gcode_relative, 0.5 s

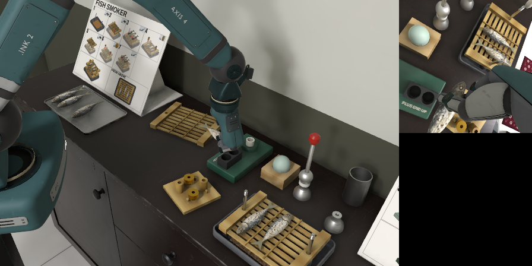R 509 134 989, -24 55 -80, 30 -74 -60, 0, tips 52 42 119, 20 50 122, 5 40 64. Base. Camera 343 -625 1597, 12 79 -60, 99 -15 1

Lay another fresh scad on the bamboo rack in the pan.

G91 G1 X28.9 Y-61.9 Z4.0 A-0.6 B0.0 C-29.0 S0.0
